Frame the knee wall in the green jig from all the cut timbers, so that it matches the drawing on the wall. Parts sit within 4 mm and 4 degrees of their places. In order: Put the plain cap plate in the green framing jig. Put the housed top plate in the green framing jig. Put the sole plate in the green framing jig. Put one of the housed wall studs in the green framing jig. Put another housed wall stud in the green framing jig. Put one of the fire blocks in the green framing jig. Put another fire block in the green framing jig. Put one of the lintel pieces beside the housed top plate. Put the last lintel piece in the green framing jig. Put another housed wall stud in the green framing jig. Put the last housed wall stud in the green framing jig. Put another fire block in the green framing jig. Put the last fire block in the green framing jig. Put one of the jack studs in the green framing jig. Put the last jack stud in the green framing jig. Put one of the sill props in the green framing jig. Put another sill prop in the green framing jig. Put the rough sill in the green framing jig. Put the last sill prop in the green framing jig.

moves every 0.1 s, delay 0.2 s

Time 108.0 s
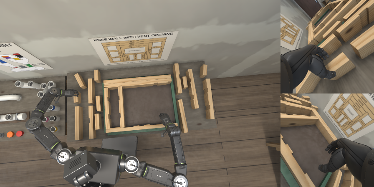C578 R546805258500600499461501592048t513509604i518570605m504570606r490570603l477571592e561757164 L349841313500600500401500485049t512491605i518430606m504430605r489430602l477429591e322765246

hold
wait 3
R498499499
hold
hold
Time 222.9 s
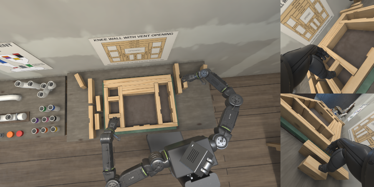C578 R606832347495600499400495492049t513508604i517570606m503570605r490570603l477572591e665770291 L454805251501600500481500402048t513491604i518430605m503431605r490430602l477428592e460769156

R501520500
R501511499
hold
R500501499
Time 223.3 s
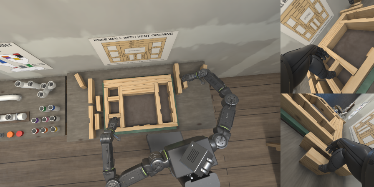C578 R607841349495600499400495492049t513508604i517570606m503570605r490570603l477572591e662774291 L454805251501600500481500402048t513491604i518430605m503431605r490430602l477428592e460769156

hold
hold
R500501499t500502500r500498500l500498500
R500502499t500510499i500496499m500498500
R500505498500500499500t500502500i500499500e497499501
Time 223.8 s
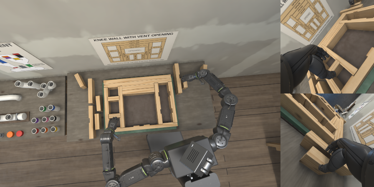C578 R607842349496600499400496492049t513509604i517570606m503570605r490570603l477571591e662775291 L454805251501600500481500402048t513491604i518430605m503431605r490430602l477428592e460769156

R500508498t500508500i500496500m500497500e495500503
R500510498t500497500i501500500m500499500
R500510499500500499500
R501510499t500495500i500501500
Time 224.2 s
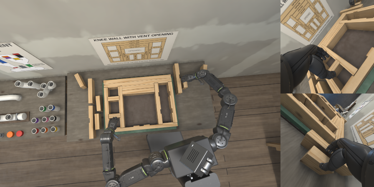C578 R607845349497600499400497492039t513515604i517567605m503567605r490569603l477570591e661775292 L454805251501600500481500402048t513491604i518430605m503431605r490430602l477428592e460769156

R501510500
R502510499
R502510499
R503509499
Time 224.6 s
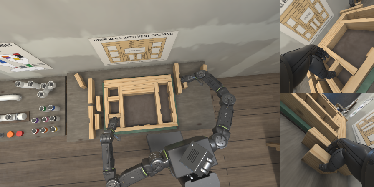C578 R607848349497600499400497492044t513511604i518568605m503568605r490569603l477570591e660776292 L454805251501600500481500402048t513491604i518430605m503431605r490430602l477428592e460769156

R503510499m500502501
R502509500
Rm501502501
R501502499
